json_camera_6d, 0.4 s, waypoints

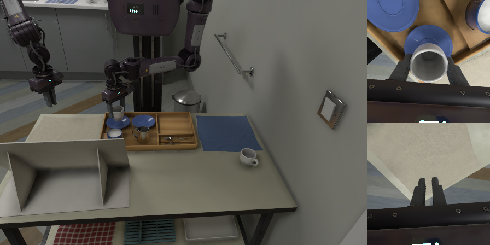R -537 -80 1069, -7 81 58, -41 51 -76, 11. L -304 -49 1199, -7 81 58, -57 45 -69, 60. Base. Camera 758, 7 -81 -58
{"right": {"position": [-0.537, -0.080, 1.069], "rotation": [0.908, 0.291, -0.301, -0.413, 0.508, -0.756], "gripper": 0.011}, "left": {"position": [-0.304, -0.049, 1.199], "rotation": [0.821, 0.376, -0.429, -0.567, 0.450, -0.690], "gripper": 0.060}, "base": [0.000, 0.000, 0.000]}

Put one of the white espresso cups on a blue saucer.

{"right": {"position": [-0.537, -0.080, 1.069], "rotation": [0.908, 0.291, -0.301, -0.413, 0.508, -0.756], "gripper": 0.011}, "left": {"position": [-0.304, -0.045, 1.202], "rotation": [0.821, 0.376, -0.429, -0.567, 0.450, -0.690], "gripper": 0.055}, "base": [0.000, 0.000, 0.000]}
